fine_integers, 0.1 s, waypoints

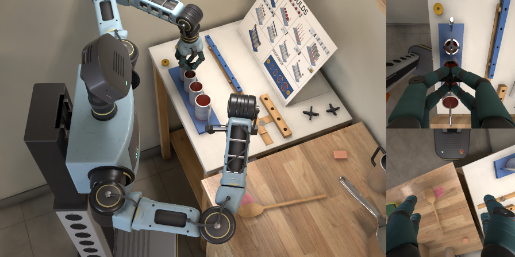R 411 -18 251, 0 0 -100, 0 100 0, 112, tips 19 -66 131, 19 66 131, -19 66 131, -19 -66 131. L 282 377 167, 0 0 -100, 93 36 0, 1, tips 19 8 131, 19 -9 132, -19 -10 131, -19 8 131. Base. Camera 271 -752 1550, 1 53 -85, 100 -1 0
41099,-1755,25140,15,-31406,44,11170,1857,-6584,13116,1857,6568,13122,-1857,6568,13122,-1857,-6568,13122,28195,37681,16719,17709,25898,-10,105,1900,801,13115,1857,-924,13159,-1857,-964,13090,-1857,793,13091,0,0,0

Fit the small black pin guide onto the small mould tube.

41068,-1747,25151,12,-31416,28,11170,1857,-6583,13116,1857,6567,13123,-1857,6567,13123,-1857,-6567,13123,28176,37752,16458,17792,25852,-17,0,1901,146,12831,1857,191,12659,-1857,-48,12702,-1857,-90,12692,-3,-6,-5
